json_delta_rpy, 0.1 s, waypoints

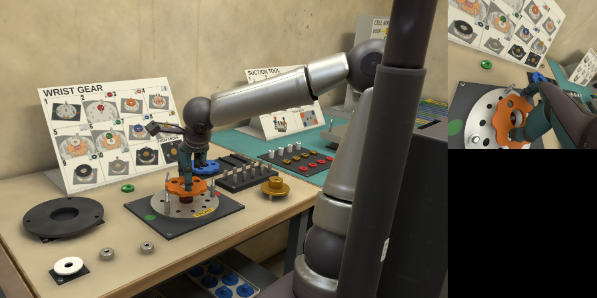R 470 46 921, 1 -1 -100, 85 -52 1, 70, tips 15 3 124, 23 89 125, 6 87 125, -10 43 56, -22 42 51. Base. Camera -242 604 1338, 68 -65 -34, -68 -73 5

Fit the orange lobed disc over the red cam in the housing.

{"arm": {"position": {"x": 0.7, "y": -0.2, "z": -13.5}, "grip": 0.57, "thumb": {"thumb_x": 1.9, "thumb_y": 27.1, "thumb_z": -2.0}, "index": {"index_x": -2.1, "index_y": -15.0, "index_z": -0.7}, "middle": {"middle_x": 0.3, "middle_y": -10.4, "middle_z": -1.4}, "ring": {"ring_x": -0.1, "ring_y": -0.7, "ring_z": 0.2}, "little": {"little_x": 0.5, "little_y": -0.4, "little_z": 0.9}}, "base": {"forward": 0.0, "left": -0.1, "turn_left": 0.0}}
